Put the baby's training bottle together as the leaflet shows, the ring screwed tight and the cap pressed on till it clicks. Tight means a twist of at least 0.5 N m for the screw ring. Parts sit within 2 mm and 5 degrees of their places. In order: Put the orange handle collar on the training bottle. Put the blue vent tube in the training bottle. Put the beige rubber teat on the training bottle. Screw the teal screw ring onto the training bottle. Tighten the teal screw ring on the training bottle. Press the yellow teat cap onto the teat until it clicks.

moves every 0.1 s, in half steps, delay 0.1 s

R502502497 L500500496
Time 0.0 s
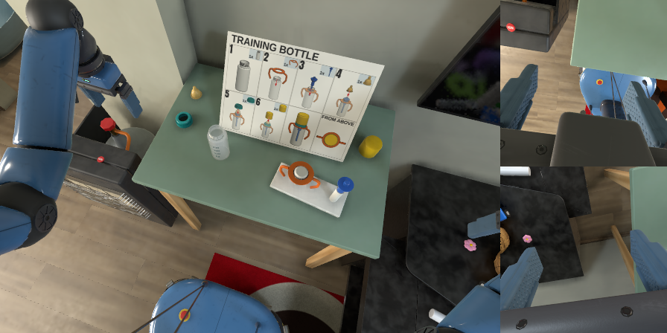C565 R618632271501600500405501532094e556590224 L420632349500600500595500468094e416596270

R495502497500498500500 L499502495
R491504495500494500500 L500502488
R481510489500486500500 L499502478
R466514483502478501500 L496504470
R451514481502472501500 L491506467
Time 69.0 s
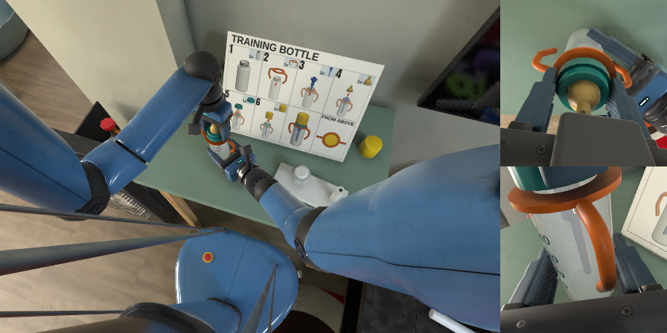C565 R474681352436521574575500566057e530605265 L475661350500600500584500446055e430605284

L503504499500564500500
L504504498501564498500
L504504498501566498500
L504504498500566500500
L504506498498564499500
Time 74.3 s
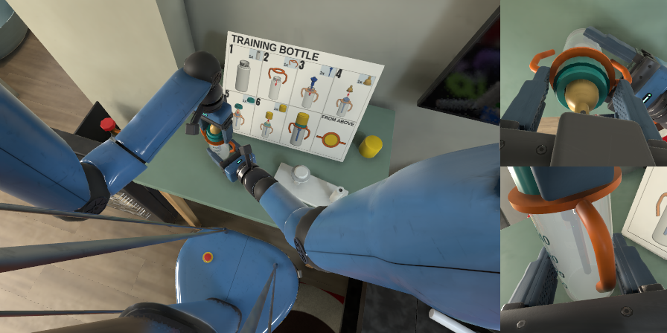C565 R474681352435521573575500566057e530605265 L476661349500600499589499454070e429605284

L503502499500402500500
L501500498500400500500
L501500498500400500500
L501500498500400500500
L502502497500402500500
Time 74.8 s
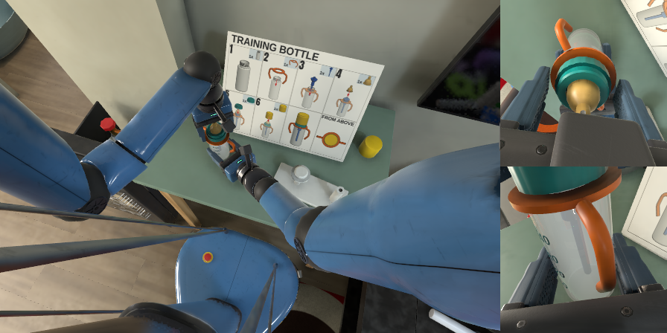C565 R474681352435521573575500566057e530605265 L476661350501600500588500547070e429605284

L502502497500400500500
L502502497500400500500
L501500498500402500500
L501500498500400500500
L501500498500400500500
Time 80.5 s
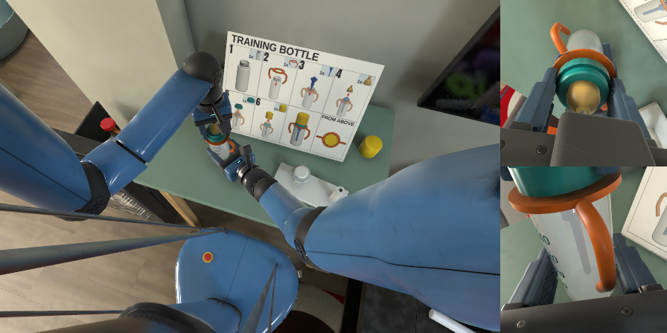C565 R474681352436521574575500566057e530605265 L476661350500600500597500525054e430605284

L501502498500534500500
L501502498500524500500
L501502498500514500500
hold
hold
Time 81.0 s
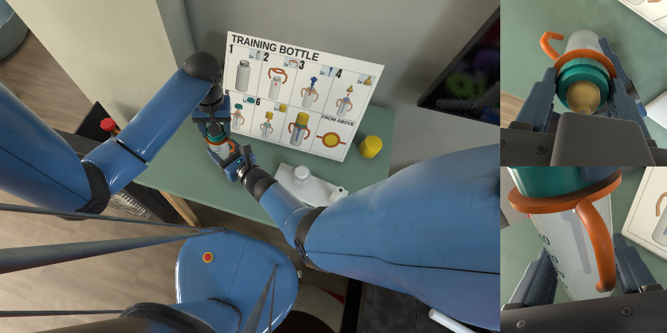C565 R474681352436521573575500566057e530605265 L475662350500600500600500502054e430605284

L501502498500510500500
L501502498500520500500
L503502499500532500500
L503502499501540498500
L503502499501534498500
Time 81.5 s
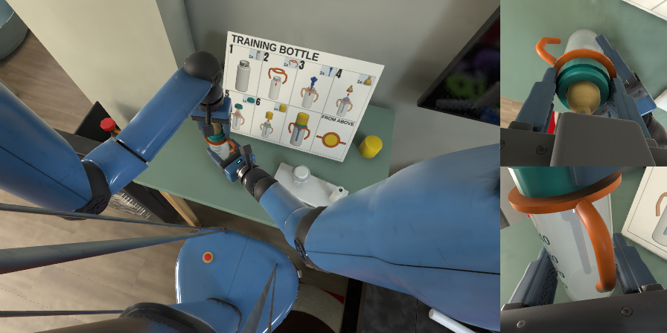C565 R474681352436521573575500566057e530605265 L475662350500600499598500483054e430605284

L504502498500524500500
L504502498500514500500
hold
hold
L502504497501510498500
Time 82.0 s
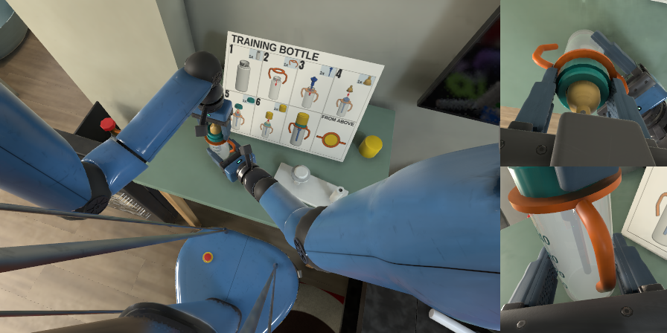C565 R474681352436521573575500566057e530605265 L475662350500600500595500467054e430605284

L500504496501522498500
L499504497500532500500
L501504498500538500500
L502504497500534500500
L502504497500526500500
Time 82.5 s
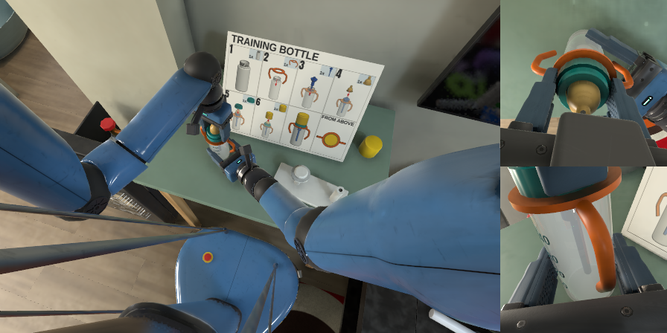C565 R474681352436521574575500566057e530605265 L475662350500600500583500445054e430605284

L502504497500514500500
hold
hold
L501504498498510499500
L501504498498522499500
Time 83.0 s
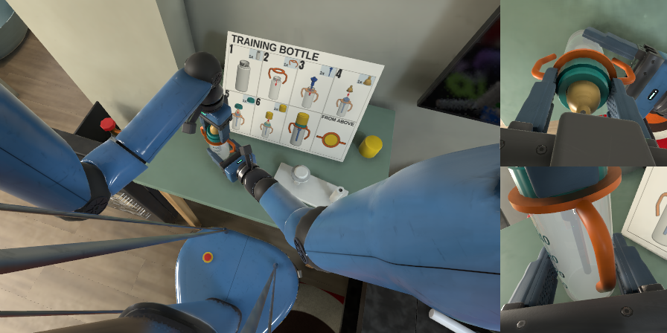C565 R474681352436521573575500566057e530605265 L475662350500600500577500437054e429605284

L503504499500532500500
L503504499500540500500
L501504498500536500500
L502504497500526500500
L502504497500514500500
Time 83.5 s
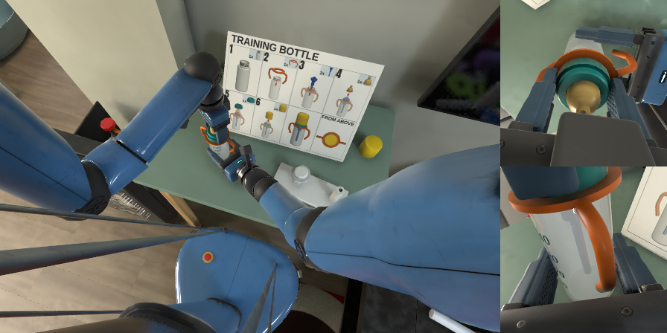C565 R474681352436521574575500566057e530605265 L475662350500600500555500417054e430605284

hold
hold
L501504498500512500500
L501502498498522499500
L501502498500532500500
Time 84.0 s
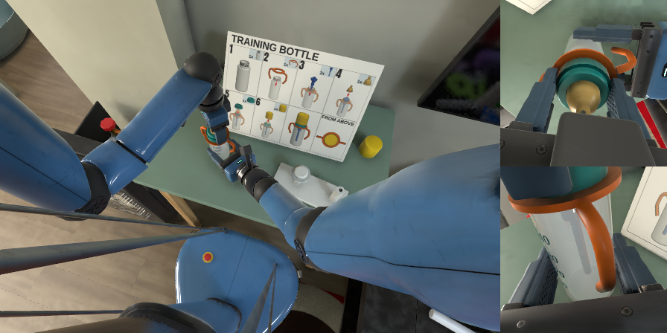C565 R474681352436521574576500566057e530605265 L475662350500600500547500412054e430605284

L502502497500540500500
L502504497500538500500
L500504496500528500500
L499504497500518500500
hold
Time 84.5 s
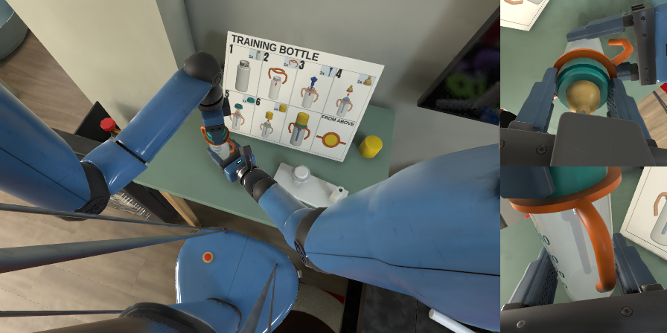C565 R474681352437521575576500565057e530605264 L475662350500600500521500402054e429605284

hold
L502504497500510500500
L502504497500516500500
L500504496500520500500
L499504497499520502500
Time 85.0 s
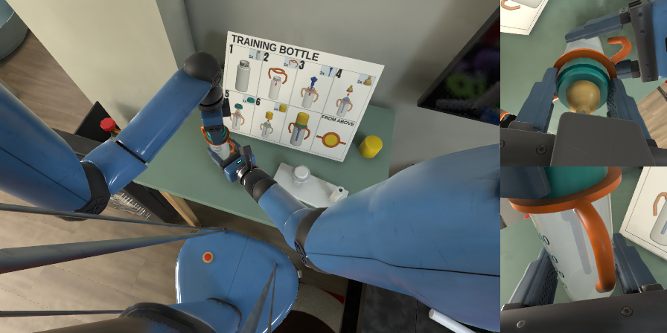C565 R474681353437521575577500564057e530605264 L475662350500600500515500401054e429605284

L501504498499516502500
hold
hold
L501504498500502500514
L501502498500500500525
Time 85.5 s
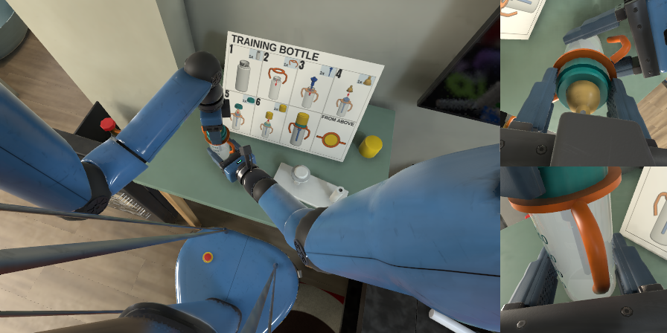C565 R474681352437521575576500565056e530605264 L475662350500600500509500400054e430605284

hold
R499502497500498500514 L502500497
R501502498500500500503 L499494497
R501502498500500500521 L494486499500504500500
L487478499500506500500
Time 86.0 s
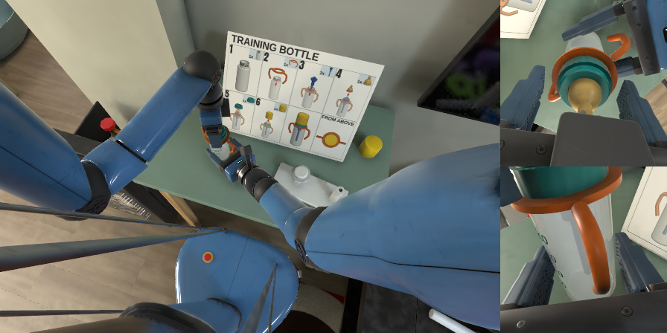C565 R474681352436521574575500566070e530605265 L475661350500600499508499400079e430605284

R501502498500500500519 L481472501500506500500
R501502498 L473472503500510496500
R501502498500500500532 L468476504501514489500
R502500497 L464480507501516487500
R507500492500500500507 L465484510499518486500
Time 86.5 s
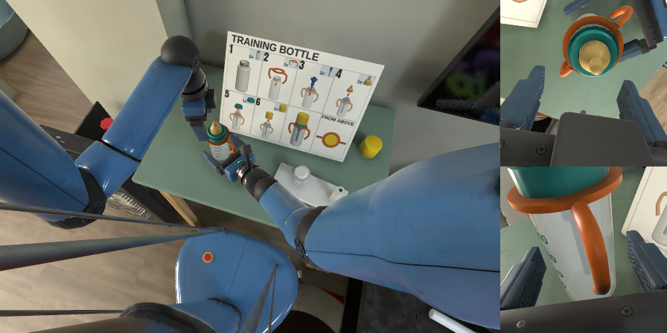C565 R474681352436521573575500566091e530605265 L467653352506600500498500400079e429605281

R511500488 L467490509499518486500
R513498485 L471494511497516485500
R515498481 L472498512497516482500
R518498480 L473500515496516479500
R515496481 L475502516494516478500
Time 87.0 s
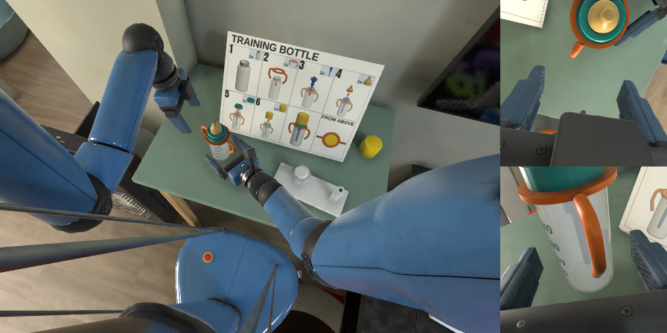C565 R477681349436522573575500566093e533605259 L458651355522597494481499402079e431605279

R515494481 L477504517494516478500
R515494481 L477504517494516478500
R516496484 L477504517492516477500
R516498484 L475504516494514478500
R513498485 L476504514495514481500
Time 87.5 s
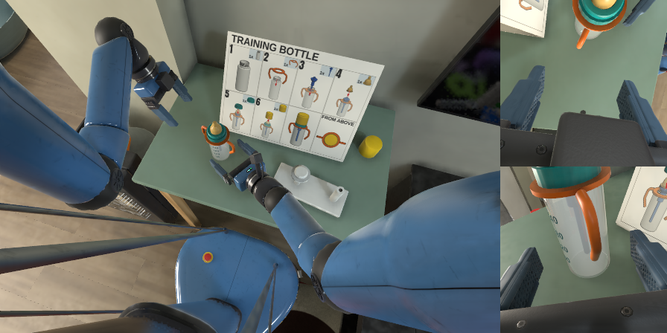C565 R481679344436522573575500566093e536606252 L451652361542589483466498406079e433606289

R511498488 L483502509496510486500
R509498492 L491500504498506492500
L497500501
hold
L502500497500500500500
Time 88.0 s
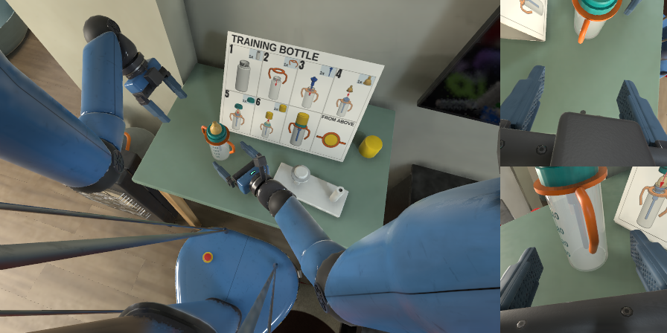C565 R483678342436522573575500566093e537605248 L447652363549584478459500409079e432605296

hold
R501500498 L501502498
R502498497
R501498494503498499500
R503494490505498499500
R505488487508498498500
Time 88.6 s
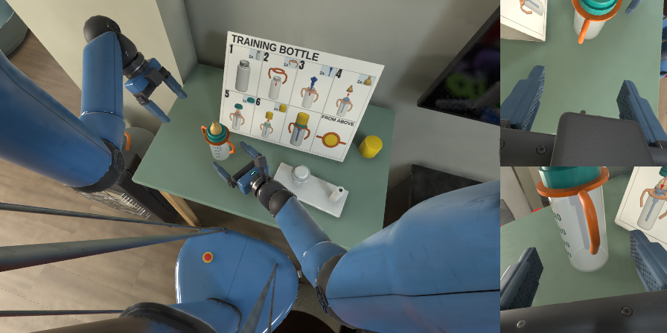C565 R483677342435521573575499567093e537605247 L447652363550584478459500409079e432605296

R506484485509498496500
R506484485510496494500
R506482485516494488500
R506484485519492483500
R506484485522490482500
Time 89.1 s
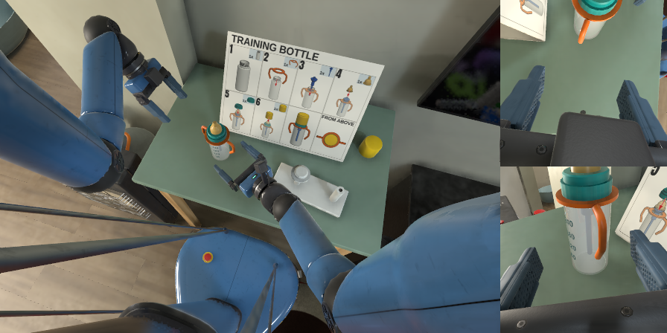C565 R484672338434518573571485569093e538605241 L447652363550584478459500409079e432605296

R508482486524490482500
R507482488524492479500
R508482491524492479500
R510482490524492479500
R511480493525492480500
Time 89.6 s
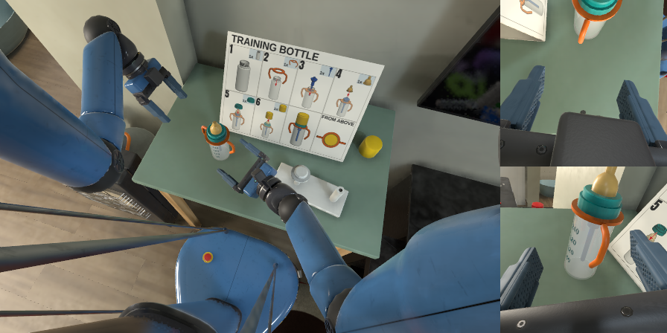C565 R486667335431515570559457568093e539604236 L447652363550584478459500409079e432605296

R511480493525492480500
R515478495524494479500
R518478497524496479500
R518476497524496479500
R517476498525496477500
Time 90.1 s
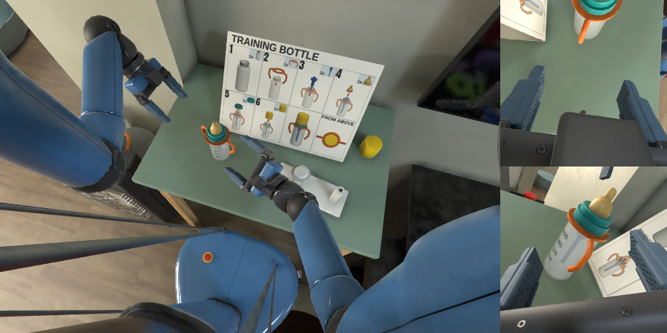C565 R489660334429514569544431558093e537603231 L447652363550584478459500409079e432605296

R519476499525496477500
R522476501525498477500
R524476502525498477500
R526476503524498474500
R529476505522498473500
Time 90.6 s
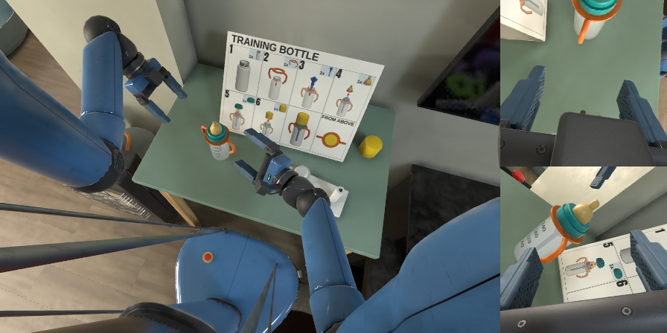C565 R495653335431514571523411540093e534601226 L447652363550584478459500409079e432605296

R531478506522500473500
R531478506522500473500
R532482504522500473500
R535484506520500472500
R539484508519502471500
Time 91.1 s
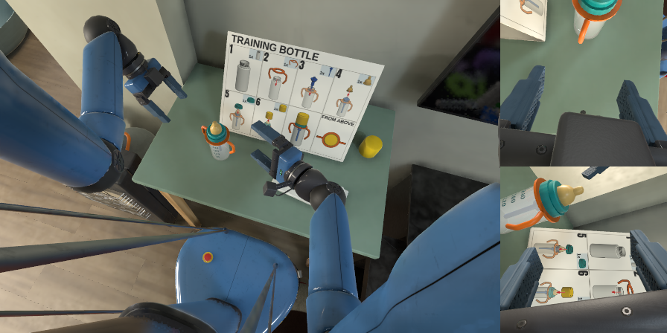C565 R503647337434517573498402520093e529600223 L447652363550584478459500409079e432605296

R541484509519502471500
R539486508517502470500
R541488509515502469500
R544492507512502470500
R547494506512502470500
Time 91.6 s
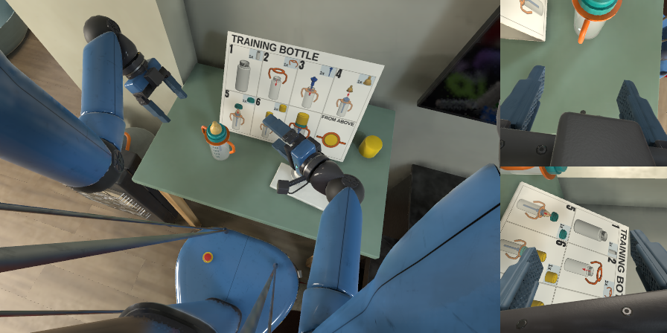C565 R514642340441523578470405505093e524600223 L447652363550584478459500409079e432605296

R550494505511502469500
R550496505511502469500
R551502504509502468500
R552506502506502469500
R555506501506502469500
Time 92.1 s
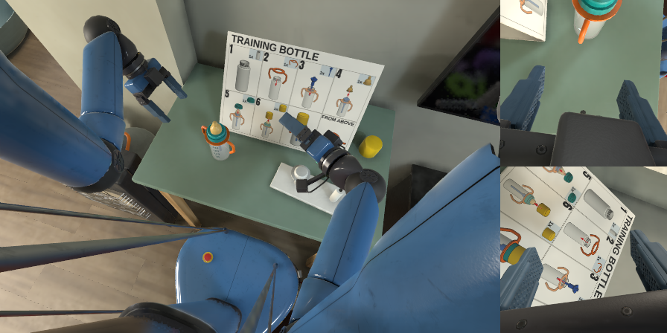C565 R527641342451532581442418497093e520600226 L447652363550584478459500409079e432605296

R556506502504500468500
R558508503502500469500
R557510505502500469500
R558510503502498469500
R559512501499496469497
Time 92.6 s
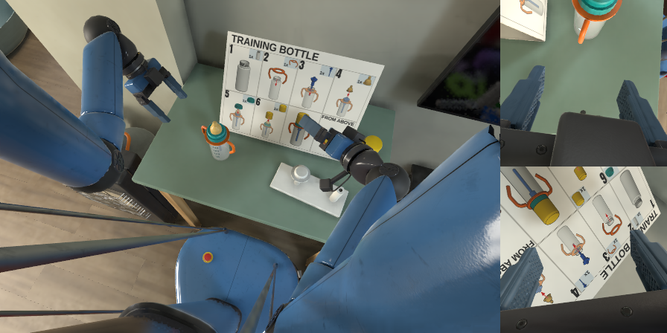C565 R542643343462542582420440494093e518601232 L447652363550584478459500409079e432605296

R556512502498496471500
R554512503498496471500
R555514501496494470500
R555514501494494471500
R554516503494494471500
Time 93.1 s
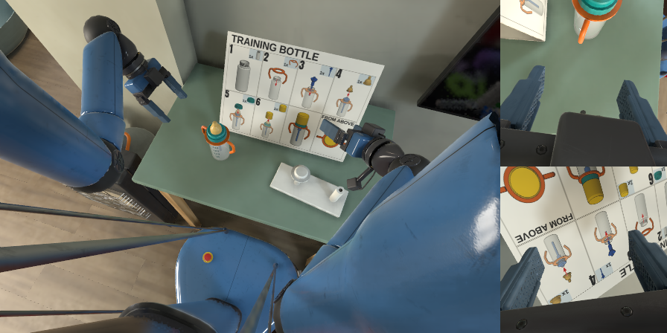C565 R558646344472554579407465491090e521603239 L447652363550584478459500409079e432605296

R554518503494492474500
R552516502493490475500
R550518501492490474503
R549518503490488473500
R547518502489486475497
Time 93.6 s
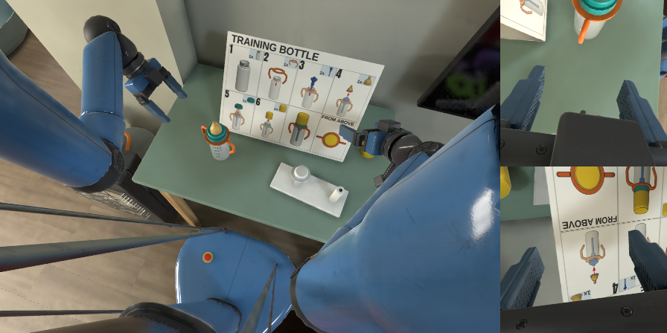C565 R572650346480565573402489484090e527605246 L447652363549584478459500409079e432605296

R544518500488486477500
R541520500488486477493
R537520503488484477500
R536522502487484479500
R531522502486484480500
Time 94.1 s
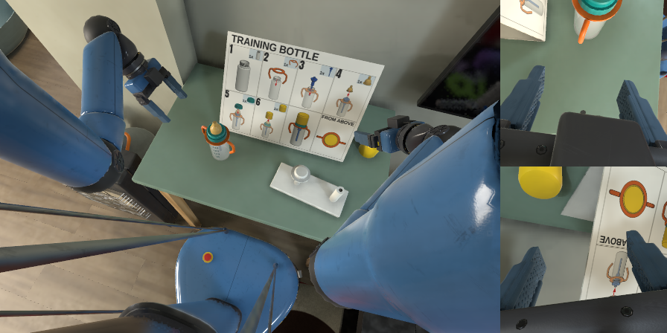C565 R583655347486577562405508469086e535606253 L447652363549584478459500409079e432605296

R529522502485482482500
R528520504487480483500
R526520503484478484503
R521522503484478484500
R517522503483478486497
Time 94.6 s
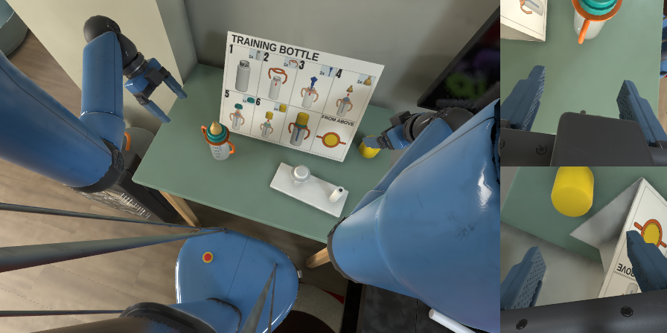C565 R591661349490588546417518447090e544605263 L447652363549584478459500409079e432605296

R514520503483478486500
R511520504483476486493
R508522502481474489500
R505524503481474489500
R505524503481474489500
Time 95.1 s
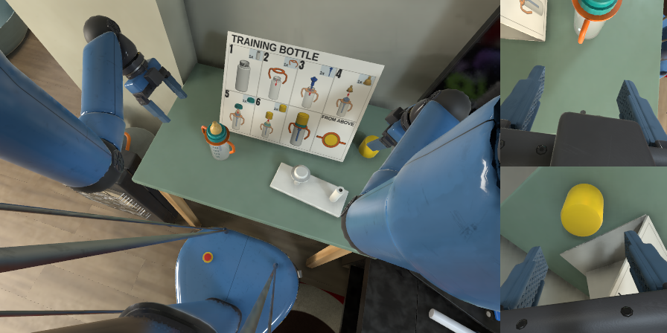C565 R593666350492595530432517428082e548603269 L447652363549584478459500409079e432605296

R503522502480474491500
R503522502481480496500
R502522504484486500500
R501520503487490502503
R499518502490492501500
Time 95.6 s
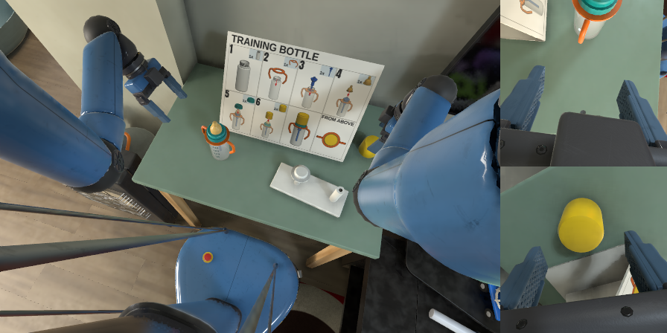C565 R594672352492599511449506414082e554600279 L447652363549584478459500409079e432605296

R499512502493496500500
R500508500495498501500
R503504499497498501495
hold
R501502498
